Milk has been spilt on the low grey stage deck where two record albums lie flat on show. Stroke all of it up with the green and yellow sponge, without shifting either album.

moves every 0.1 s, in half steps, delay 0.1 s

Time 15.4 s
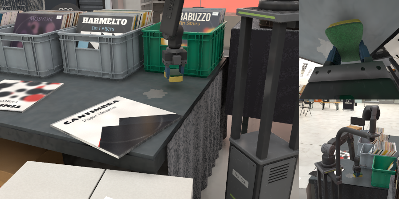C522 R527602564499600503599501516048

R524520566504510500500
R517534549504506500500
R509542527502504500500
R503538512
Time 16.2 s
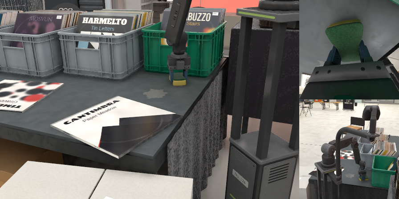C522 R531612575499600505599500510048

R500500500500500500528
hold
hold
hold
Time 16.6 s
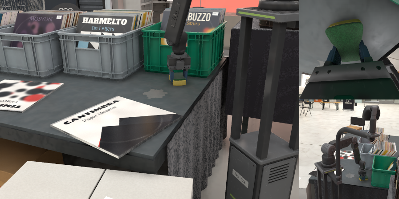C522 R531612575499600505599500510059

hold
hold
hold
hold
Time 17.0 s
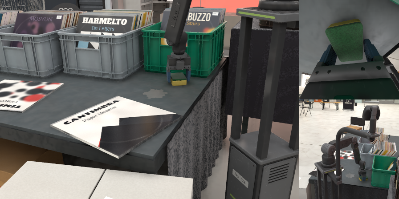C522 R531612575499600505599500510076

R500490500500500500518
R500470500
R500446500
R500428500
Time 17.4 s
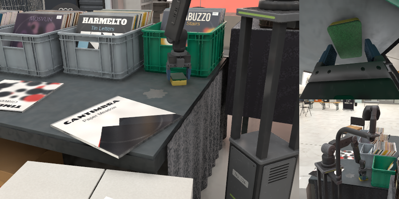C522 R531608575499600505599501510083

R500416500
R500412500
R500422500
R500442500
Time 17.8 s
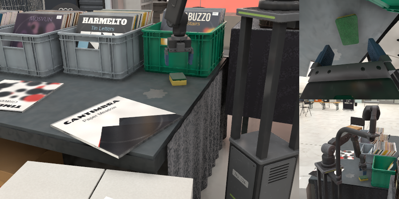C522 R531588575499600506599501510094

R500466500
R500484500
hold
hold
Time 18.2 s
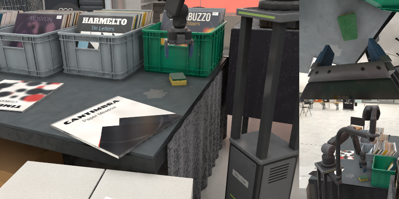C522 R531584575499600505599500510094

hold
hold
hold
hold
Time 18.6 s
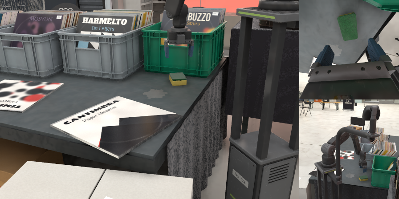C522 R531584575499600505599500510094

hold
hold
hold
hold
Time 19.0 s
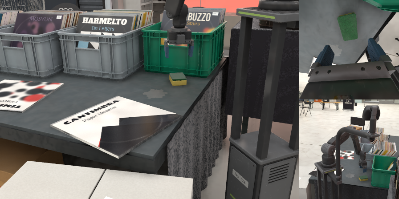C522 R531584575499600505599500510094

hold
hold
hold
hold
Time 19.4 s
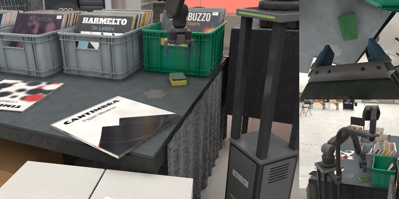C522 R531584575499600505599500510094

hold
hold
hold
hold
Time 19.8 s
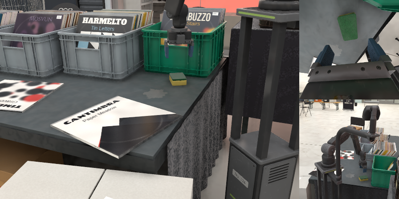C522 R531584575499600505599500510094

done
